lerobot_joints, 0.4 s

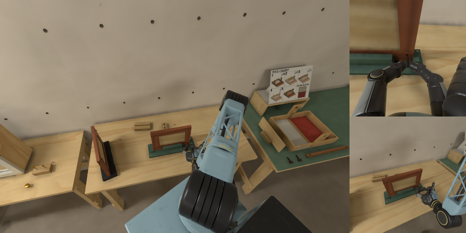R joints 60 92 8 120 -26 -86 67, 483 -331 73, 80 -39 -46, -44 -90 0, 3, tips 0 -15 176, 30 126 156, 0 12 178, -30 126 155. Torso joints 850. Camera 4 157 1180, 54 -39 -74, -59 -81 0
{"j1.pos": 60.1, "j2.pos": 91.7, "j3.pos": 7.9, "j4.pos": 119.7, "j5.pos": -25.7, "j6.pos": -86.2, "j7.pos": 66.9, "grip.pos": 2, "thumb_x.pos": 0.0, "thumb_y.pos": -14.8, "thumb_z.pos": 175.7, "index_x.pos": 30.3, "index_y.pos": 126.2, "index_z.pos": 155.6, "middle_x.pos": 0.0, "middle_y.pos": 12.0, "middle_z.pos": 177.5, "ring_x.pos": -30.3, "ring_y.pos": 125.8, "ring_z.pos": 155.5, "t1.pos": 850.3}

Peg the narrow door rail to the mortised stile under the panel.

{"j1.pos": 59.7, "j2.pos": 92.9, "j3.pos": 8.3, "j4.pos": 117.6, "j5.pos": -25.3, "j6.pos": -85.1, "j7.pos": 67.1, "grip.pos": 0, "thumb_x.pos": 0.0, "thumb_y.pos": -10.2, "thumb_z.pos": 173.9, "index_x.pos": 30.3, "index_y.pos": 126.2, "index_z.pos": 155.8, "middle_x.pos": 0.0, "middle_y.pos": 4.7, "middle_z.pos": 174.3, "ring_x.pos": -30.3, "ring_y.pos": 125.8, "ring_z.pos": 155.4, "t1.pos": 850.4}
